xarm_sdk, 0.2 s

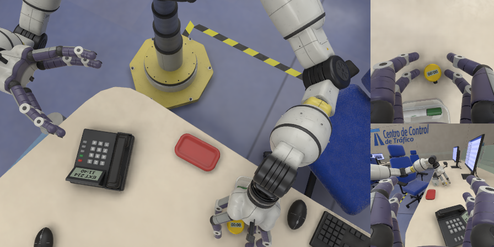R 648 -117 311, 22 97 -7, 97 -23 -5, 202, tips 29 -117 235, 29 116 235, -29 116 235, -29 -116 235. L 957 439 40, 50 -9 -86, -17 -99 0, 82, tips 29 55 235, 29 -52 235, -29 -53 235, -29 53 235. Camera 895 253 1031, -28 -5 -96, -17 99 0
right.set_servo_cartesian([647.9, -116.8, 311.3, -142.2, -85.0, 39.2])
right.set_gripper_position(850)
right.move_thumb(29.5, -116.6, 234.6)
right.move_index(29.5, 116.4, 234.7)
right.move_middle(-29.5, 116.4, 234.7)
right.move_ring(-29.5, -116.4, 234.7)
left.set_servo_cartesian([957.1, 438.9, 39.6, -180.0, -30.4, -9.8])
left.set_gripper_position(345)
left.move_thumb(29.5, 55.5, 234.5)
left.move_index(29.5, -51.9, 234.8)
left.move_middle(-29.5, -53.4, 234.7)
left.move_ring(-29.5, 53.5, 234.6)

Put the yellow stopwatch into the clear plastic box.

right.set_servo_cartesian([648.1, -116.7, 311.3, -142.3, -84.9, 39.2])
left.set_servo_cartesian([957.2, 439.0, 37.3, -179.9, -30.4, -9.9])
left.set_gripper_position(253)
left.move_thumb(29.5, 46.5, 233.5)
left.move_index(29.5, -32.9, 231.8)
left.move_middle(-29.5, -34.4, 231.7)
left.move_ring(-29.5, 34.5, 231.6)
